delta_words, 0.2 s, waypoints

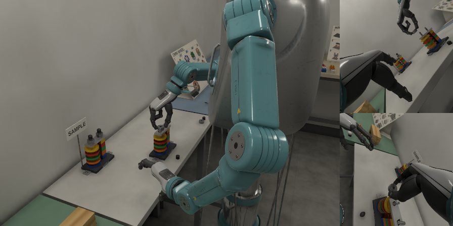R -36 542 1009, 0 100 0, -94 0 -35, 12, tips 15 28 124, 15 66 125, 6 44 63. L -57 628 782, -41 77 49, 49 64 -59, 96, tips 15 12 123, 21 -106 124, 4 -106 125. Base. Camera 710, 0 44 90, 100 0 0

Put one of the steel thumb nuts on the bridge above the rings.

R left 2 down 1 away 22 tipaway 0 close 12t501508498i501492498m500500500 L right 0 B500500500
